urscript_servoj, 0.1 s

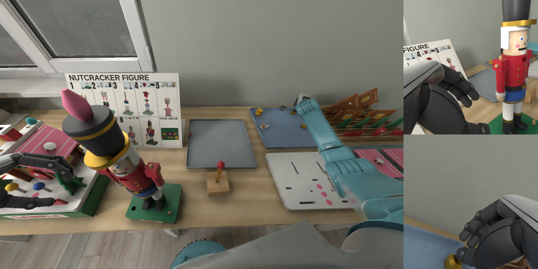R joints 33 43 2 66 -8 -43 50, 588 -679 36, 33 -38 -86, 57 -65 50, 9, tips 16 36 124, 24 60 125, 7 60 125. L joints -19 74 33 127 130 -59 -12, 336 240 201, -25 -62 -74, -75 61 -26, 36, tips 15 -22 124, 24 -72 125, 6 -72 126. Torso joints 280. Base. Head -16 48. Camera 154 -21 483, 64 -18 -74, -28 -96 0
servoj([0.5826, 0.7456, 0.0298, 1.1446, -0.1327, -0.7468, 0.8652]) # right
rq_move(231) # right
set_thumb([0.016, 0.036, 0.124]) # right
set_index([0.024, 0.060, 0.125]) # right
set_middle([0.007, 0.060, 0.125]) # right
servoj([-0.3308, 1.2870, 0.5757, 2.2177, 2.2755, -1.0273, -0.2090]) # left
rq_move(160) # left
set_thumb([0.015, -0.022, 0.124]) # left
set_index([0.024, -0.072, 0.125]) # left
set_middle([0.006, -0.072, 0.126]) # left
set_torso([0.280])
set_base([0.000, 0.000, 0.0000])
set_head([-0.2787, 0.8394])

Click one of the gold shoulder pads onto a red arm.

servoj([0.5095, 0.7417, 0.0547, 1.2425, -0.1368, -0.7996, 0.8836]) # right
rq_move(206) # right
set_thumb([0.015, 0.026, 0.126]) # right
servoj([-0.3296, 1.2902, 0.5733, 2.2177, 2.2761, -1.0243, -0.2087]) # left
set_index([0.024, -0.073, 0.125]) # left
